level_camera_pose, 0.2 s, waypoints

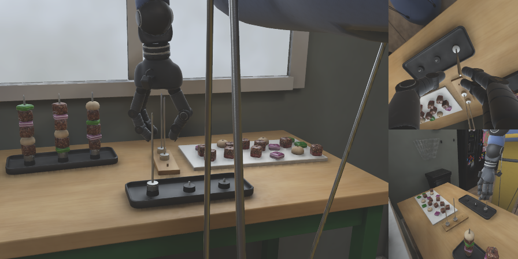R -72 262 953, 5 99 14, -95 0 30, 35, tips 0 -29 176, 15 28 178, -15 28 178. Camera 414, 0 26 97, 100 -2 0
R482565488505599514405500530035t500500500i500500500m500500500

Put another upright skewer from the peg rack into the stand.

R484565495502596526401500511020t500507499i500495499m500496499
